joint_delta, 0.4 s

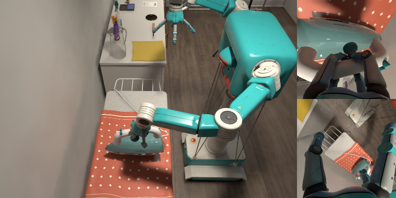R joints 110 22 -53 69 102 -115 -13, 420 4 1300, 0 0 -100, 0 100 0, 126, tips 0 -73 123, 96 0 108, 0 72 123, -96 0 108. L joints 69 66 -64 68 -79 73 69, 585 407 1042, 21 -24 -95, 58 81 -8, 4, tips 0 14 119, 5 0 120, 0 -4 120, -7 0 119. Torso joints 528. Camera 518 1000 1944, 2 -66 -75, -100 -2 -1

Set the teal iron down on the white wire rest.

R498521482525507513485500t500500500i500500500r500500500 L509499496530487496534496t500480487i468499468m501531470r530499475 T502
